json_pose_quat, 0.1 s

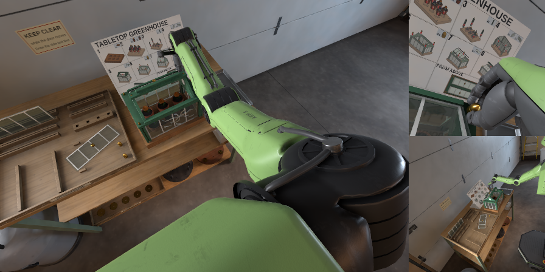R 728 -284 184, 0 0 -100, 96 -29 0, 10, tips 15 33 125, 24 58 126, 6 58 126, -10 40 66. Base. Camera 106 -34 755, 42 -25 -87, -52 -85 0
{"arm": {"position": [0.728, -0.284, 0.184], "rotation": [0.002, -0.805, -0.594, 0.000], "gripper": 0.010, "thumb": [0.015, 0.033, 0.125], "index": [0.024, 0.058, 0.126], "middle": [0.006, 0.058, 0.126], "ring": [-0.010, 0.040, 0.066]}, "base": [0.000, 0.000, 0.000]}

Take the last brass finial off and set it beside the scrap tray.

{"arm": {"position": [0.728, -0.284, 0.185], "rotation": [0.001, -0.805, -0.593, 0.001], "gripper": 0.000, "thumb": [0.016, 0.043, 0.121], "index": [0.023, 0.054, 0.124], "middle": [0.006, 0.055, 0.124], "ring": [-0.010, 0.040, 0.063]}}
